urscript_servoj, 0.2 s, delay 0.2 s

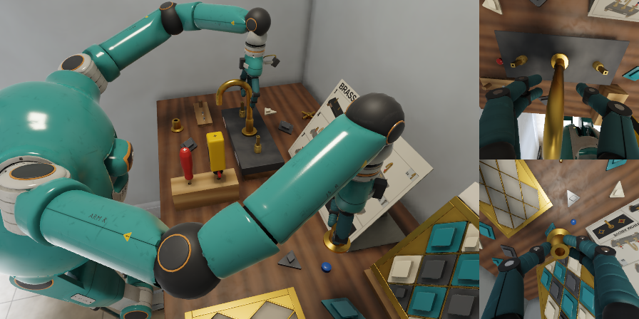R joints 101 66 -45 66 83 -115 -38, 585 -364 232, -1 0 -100, 50 87 0, 20, tips 0 -20 145, 12 14 146, -12 20 146. L joints 122 59 -84 78 -71 98 -42, 554 195 202, -9 3 -100, 3 -100 -4, 52, tips 0 35 145, 12 -34 146, -12 -34 146. Torso joints 421. Base. Camera 348 -658 692, 15 74 -65, 98 -21 -2
servoj([1.7546, 1.1569, -0.7858, 1.1453, 1.4561, -2.0148, -0.6693]) # right
rq_move(215) # right
set_thumb([0.000, -0.020, 0.145]) # right
set_index([0.012, 0.014, 0.146]) # right
set_middle([-0.012, 0.020, 0.146]) # right
servoj([2.1258, 1.0375, -1.4711, 1.3696, -1.2306, 1.7129, -0.7415]) # left
rq_move(149) # left
set_thumb([0.000, 0.035, 0.145]) # left
set_index([0.012, -0.034, 0.146]) # left
set_middle([-0.012, -0.034, 0.146]) # left
set_torso([0.421])
set_base([0.000, 0.000, 0.0000])

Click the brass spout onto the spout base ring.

servoj([1.7521, 1.1559, -0.7865, 1.1444, 1.4558, -2.0132, -0.6701]) # right
rq_move(245) # right
set_thumb([0.000, 0.006, 0.133]) # right
set_index([0.012, -0.001, 0.140]) # right
set_middle([-0.012, -0.004, 0.136]) # right
servoj([2.1677, 1.0324, -1.4813, 1.2984, -1.2466, 1.6832, -0.7942]) # left
rq_move(140) # left
set_thumb([0.000, 0.037, 0.145]) # left
set_index([0.012, -0.036, 0.146]) # left
set_middle([-0.012, -0.037, 0.146]) # left
